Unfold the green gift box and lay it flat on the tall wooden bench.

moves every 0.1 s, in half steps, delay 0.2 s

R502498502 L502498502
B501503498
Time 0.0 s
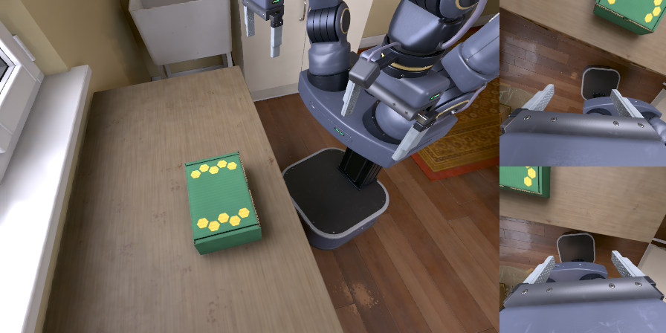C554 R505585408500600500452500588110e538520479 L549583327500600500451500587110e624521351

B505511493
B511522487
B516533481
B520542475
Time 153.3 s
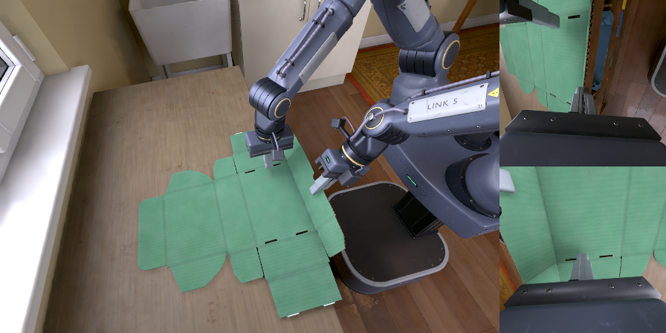C554 R507645355500600500403500476000e558545397 L533641331452587488584550521002e596533297

R504522501 L492506498
R504518501 L496504499
R502514500
R500512500
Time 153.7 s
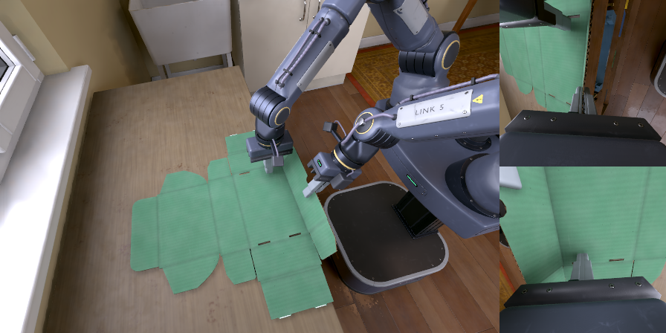C554 R507651356500600500403500476000e557547396 L530643330451587488584550521002e594535297

R500512502
R500514502
hold
hold
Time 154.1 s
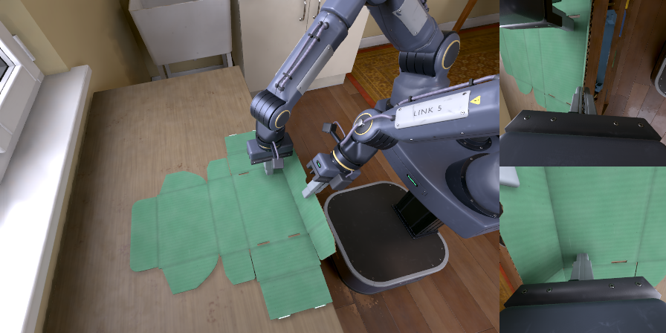C554 R507652355500600500403500476000e556547396 L530643330451587488584550521002e593535297

L502498500500500500520
hold
hold
hold
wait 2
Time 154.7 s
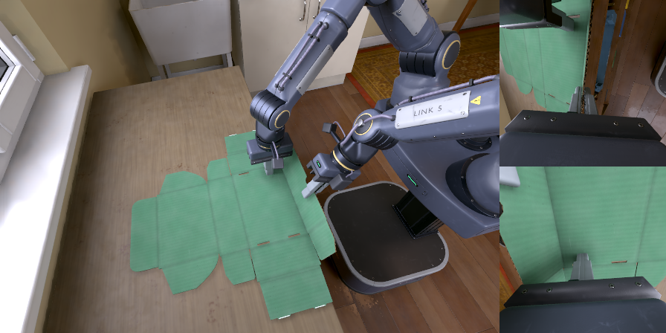C554 R507652355500600500403500476000e556547396 L530643330451587488584550521019e593535297

L508502502500500498506
L520508504e499504496
L525514506500500498507
L525514508500500498500
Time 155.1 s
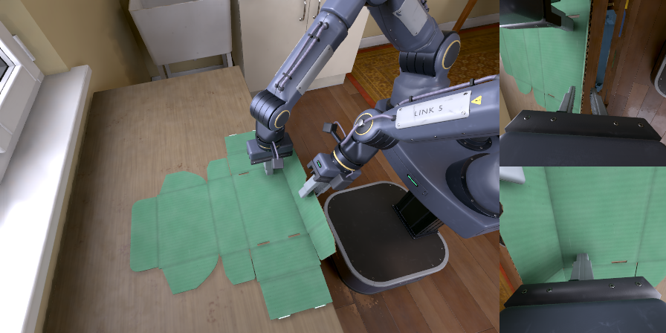C554 R507652355500600500403500476000e556547396 L531643331452587488584549521028e593535296

L523514507501500496506
L523516507501500496500
L521518507501500496507
L519518506501500494500
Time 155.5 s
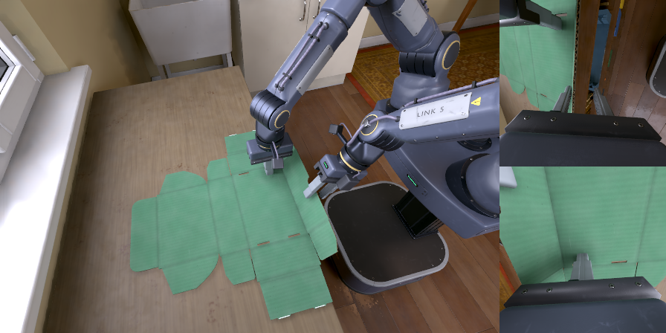C554 R507652355500600500403500476000e556548396 L536646332454588489585548521042e592536297

L518520504
L514520503501500496500
L512518503501502494500
L508518502
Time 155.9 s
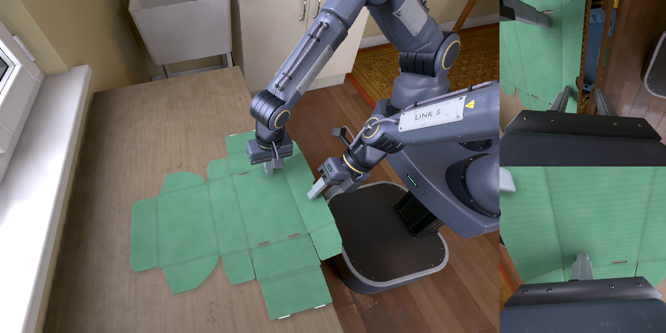C554 R507652355500600500403500476000e556548396 L540651333456589489586545522049e590537298

L506518501501500496500
L504518501501498496500
L502520500501500494500
L500522498501500494500
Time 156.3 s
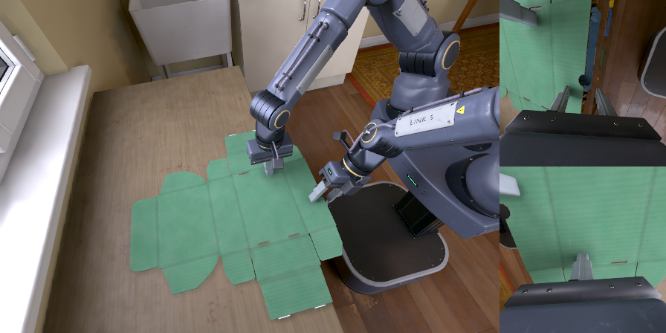C554 R507652355500600500403500476000e556548396 L541654333459590490588543522049e588539298

L498516498
L498512500500500498500
L498508500500500498500
hold
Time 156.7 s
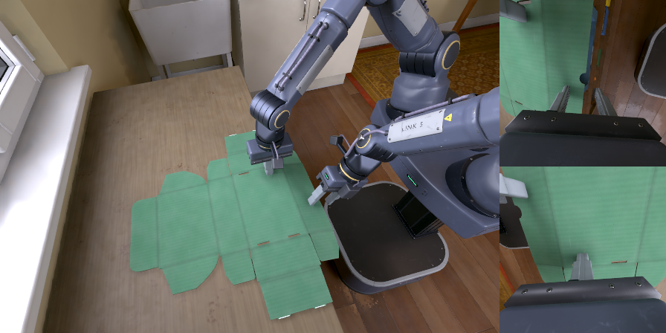C554 R507652355500600500403500476000e556548396 L541658333461592491589540522049e585541298

hold
hold
L500502500
L500504500
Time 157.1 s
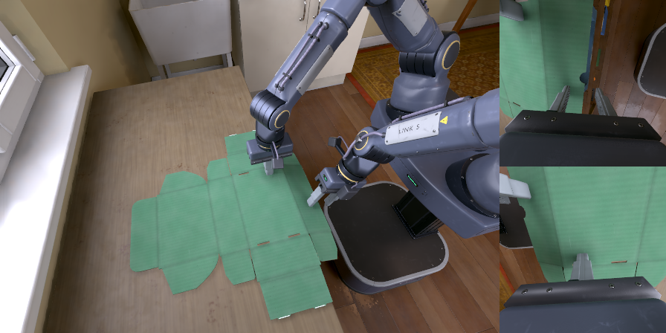C554 R507652355500600500403500476000e556548396 L540659333462592491589539522049e585542298

L502500500
L503492503
L505484503
L505478503
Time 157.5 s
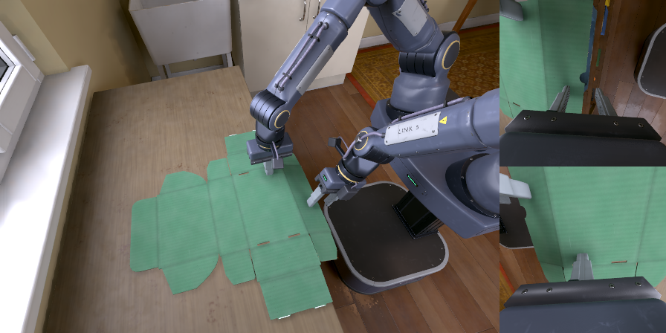C554 R507652355500600500403500476000e556548396 L541659333462592491589539522049e585541298

L504474501
L502474500
L500478500
L498482500
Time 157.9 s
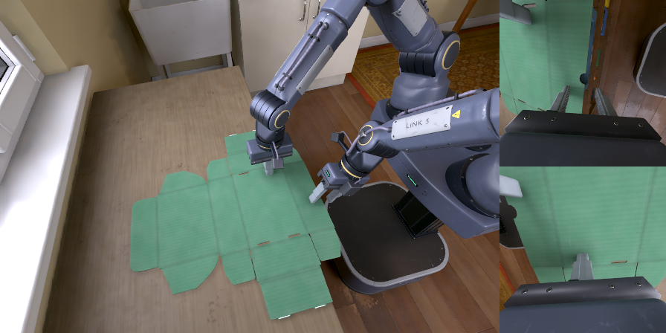C554 R507652355500600500403500476000e556548396 L541654333462592491589539522049e589538297

L498490500
hold
hold
R502502502 L496502499500500502500
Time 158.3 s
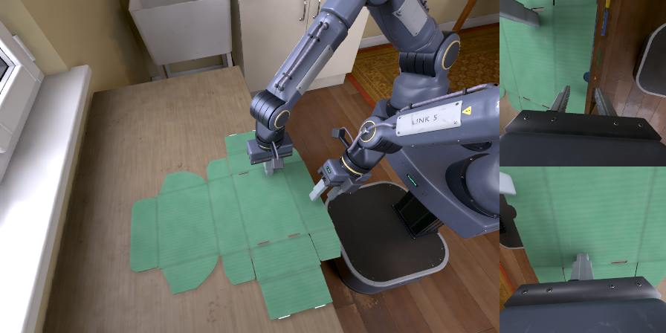C554 R507652355500600500403500476000e556548396 L541651333462592491589539522049e591537296

R502490502 L492506500499500506500
R501476504 L492504500498500508500
R503466505 L494502501498500508500
R505466505 L492500498498500508500
R505470507500500500514 L491498496498500508500
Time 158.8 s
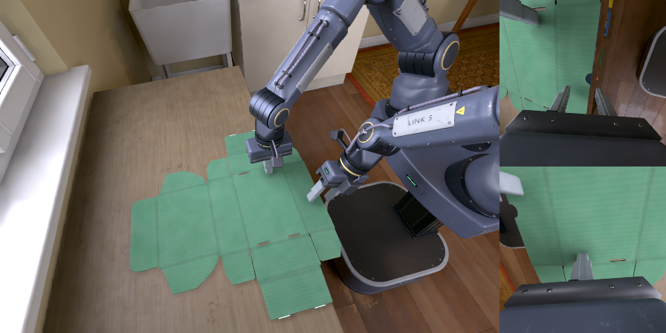C554 R507649356500600500403500476000e558545398 L539652333458590490588543522049e589538298

R503468513500504500511 L491494496
R504466519500508500522 L492492498
R502462529500510500500 L492488498
R502462537500510500533 L492484498
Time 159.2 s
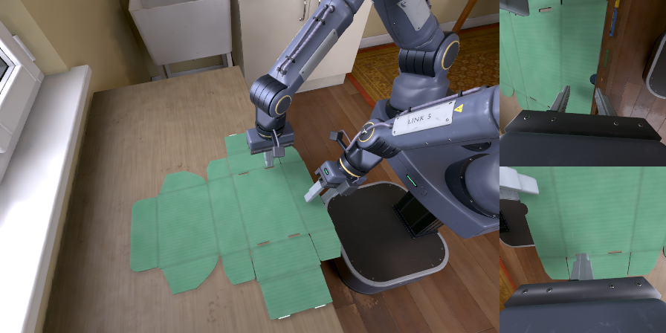C554 R508642358500600500402500478000e561541401 L537652332455589489586546521049e589538298

R504464546500508500500 L490482498
R507462551500508500533e522476528 L491484496
R508462553500510500500 L489486495
R510462554500510500518 L485488495
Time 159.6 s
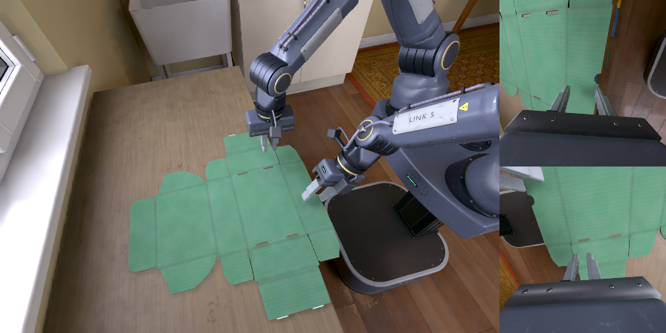C554 R508634367500600500401500485029e565536407 L534649332455589489586546521049e591536297

R511466552500510498500 L479494495
R511468550500510498511 L471498493
R514474546500510500500 L463500492
R517478545502512500511 L459498491
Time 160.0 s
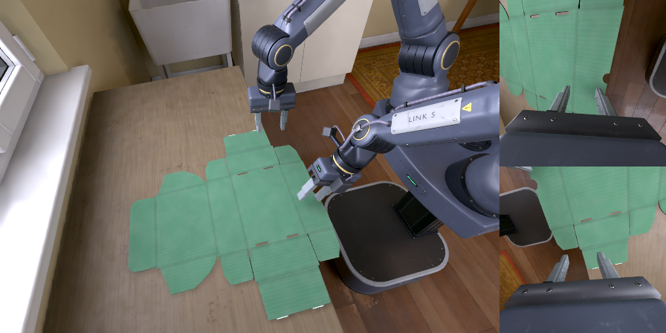C554 R510626378500600499400500492062e571531414 L530647330455589489586546521049e591537296

R521478544502514500500 L457498490
R525478543500514500511 L455498490
R527478543500514500500 L457500490
R528478541500514500511 L461498491
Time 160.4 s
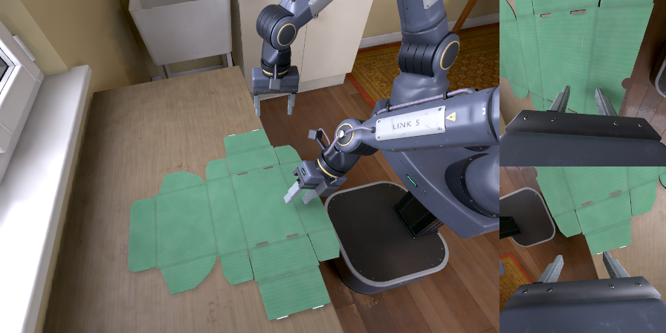C554 R513621388500600500400500502084e577527421 L521647328455589489586546521049e587541295

R530480542500512500500 L467498491
R532482542500514500511 L473498492
R532484542500514498500 L475500494
R532486542500512498500 L477500495
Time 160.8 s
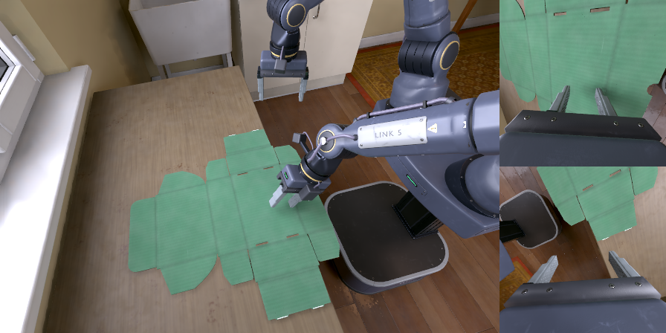C554 R519617397500600500401500512106e585524427 L512647326455589489586546521049e584544294

R521492525500508500500
L498498498
R502500500
hold
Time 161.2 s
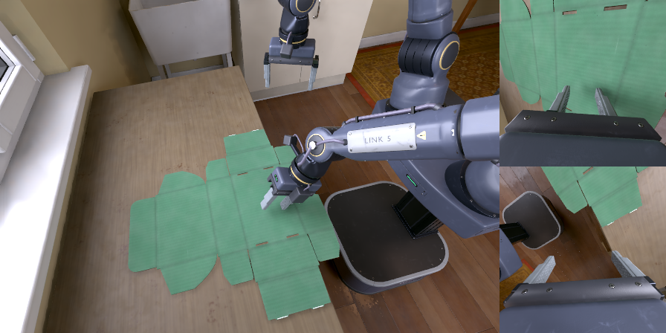C554 R524615404500600499402500520110e590523431 L508647325455589489586546521049e583545294

L506498501500500502503
L529492507498500508500
L555486512497500512497e528466512
L564484515496500516500
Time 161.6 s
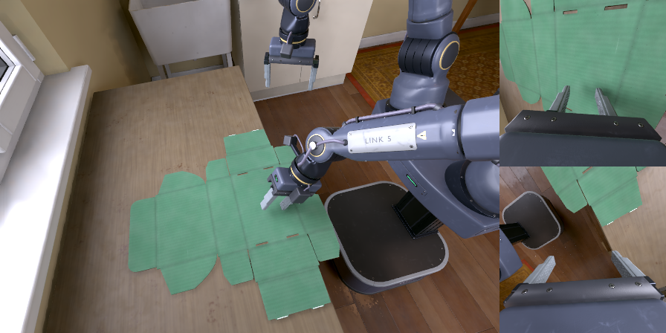C554 R524615404500600499402500519110e590523431 L509647325454588489585547521049e584544295

L563488512496500516492
L557490511497500514500
L557492513497500514497
L556496515497500514500
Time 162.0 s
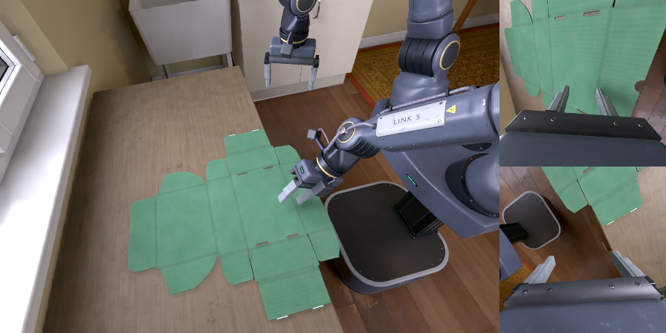C554 R524615404500600499402500519110e590523430 L522644328444582487580557520044e591536298

L555500512496498516500
L551504510496498516500
L545506508497500514496
L535508508497500514500
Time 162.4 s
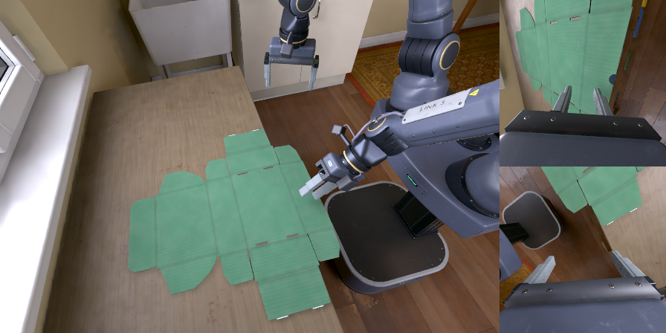C554 R524615404500600499402500519110e590523430 L534644331436575484573566518042e591535301

L527510506497500514500
L518516504497500512500
L512522501498500508495
L508528500499500504500
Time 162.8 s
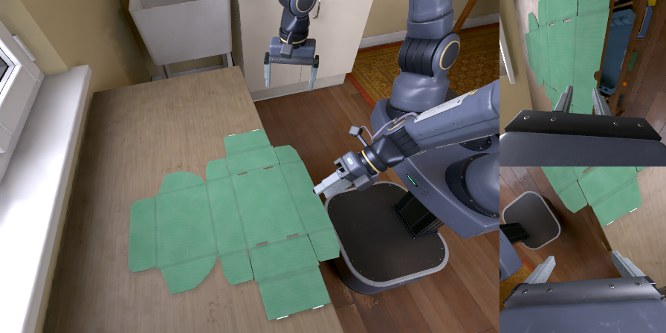C554 R524615404500600499402500519110e590523430 L541646333428568483566574516038e586539305

L506526499499500504500
L500520498
L495512497
L489508495
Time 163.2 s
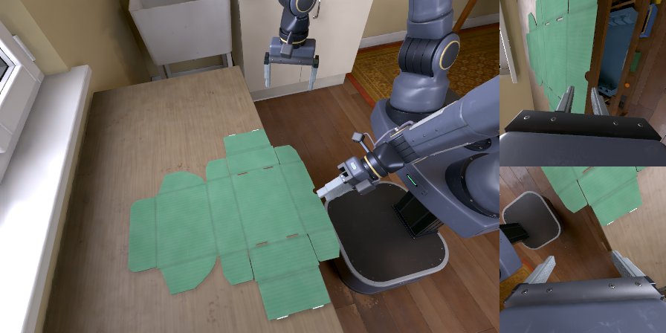C554 R524615404500600499402500519110e590523430 L542651333426565482563576516033e580545307

L485508495
L479506493
L475502494
L484500496
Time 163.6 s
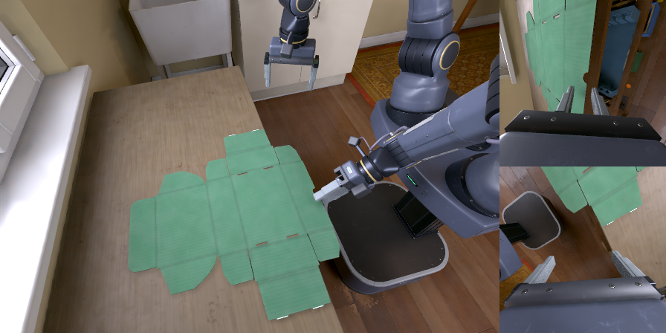C554 R524615404500600499402500519110e590523430 L539654332426565482563576516033e579546306

hold
hold
hold
hold
L500502498500500500503
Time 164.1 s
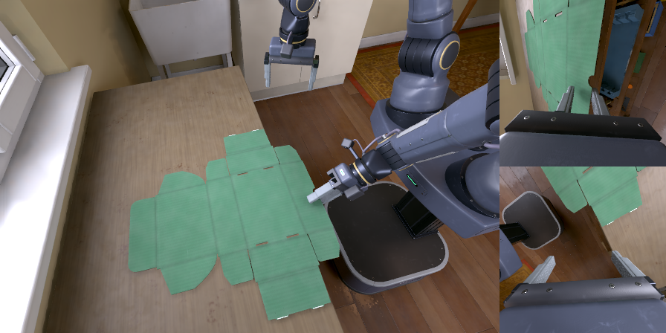C554 R524615404500600499402500519110e590523430 L536654331426565482563576516033e579546306

L498506500500500500496
hold
L500500498
L500500498500500502506
L500498498500500502497
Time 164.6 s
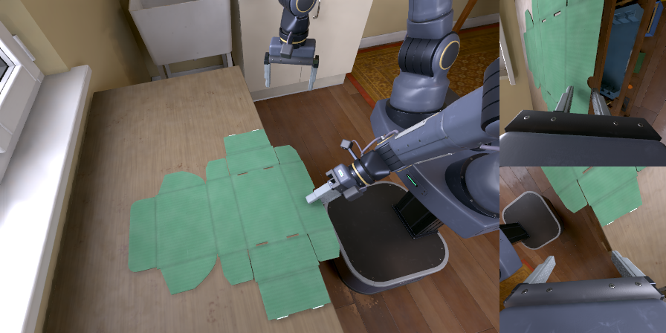C554 R524615404500600499402500519110e590523430 L535655331426565482563576516029e578547306

L502494498
L502486498500500500493
L504482501
L504478501
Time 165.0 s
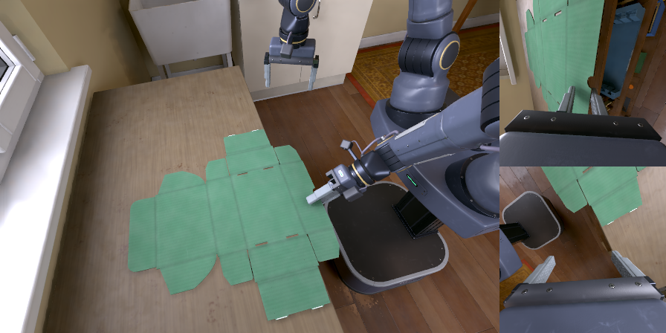C554 R524615404500600499402500519110e590523430 L535654331425564482562577516028e579546305

L502478502
L498480500500500500496
L496484499
L494486499
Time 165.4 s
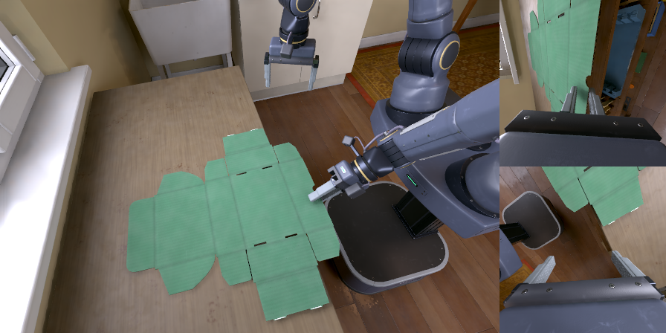C554 R524615404500600499402500519110e590523430 L535650331425564482562577516018e582543305

L490490498
L482494496
L475496492
L469496491
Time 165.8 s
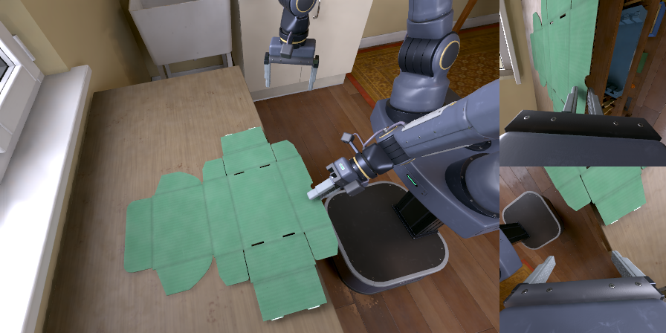C554 R524615404500600499402500519110e590523430 L533648331426564482562577515018e584541304

L464496488
L460498487
L454498487
L449498489
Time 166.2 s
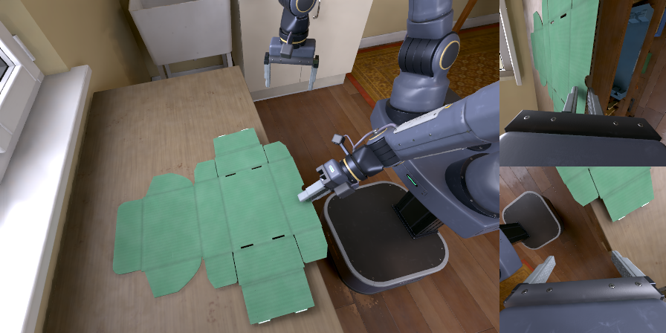C554 R524615404500600499402500519110e590523430 L525647329426564482562577516018e583542302

L451500489
L457500490
L463500490
L471498491
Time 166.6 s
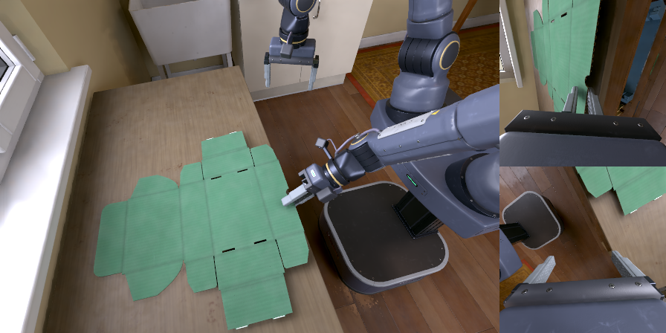C554 R524615404500600499402500519110e590523430 L515648326426564482562577515018e582544301

L477498495
L480498496
L488498497
hold
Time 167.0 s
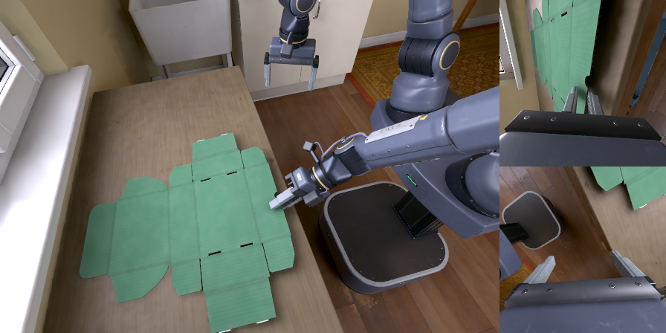C554 R524615404500600499402500519110e590523431 L508647325426564482562577515018e580546301

hold
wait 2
L502500498503500486504
L505500497506500473509
L504498499507500469500
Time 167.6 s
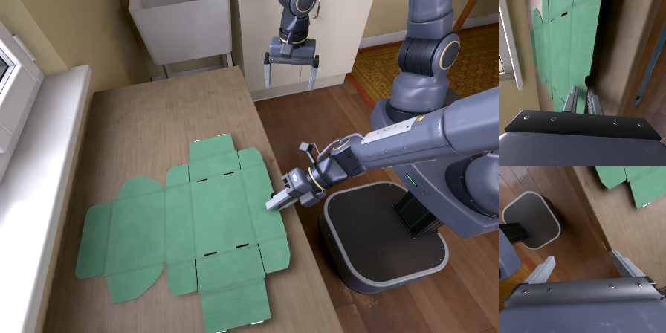C554 R524615404500600499402500519110e590523431 L507648324426565482563576516018e581545301

L506498501507500471513
L506500501507500471500
L505502503508500473503
L508502502506500475500
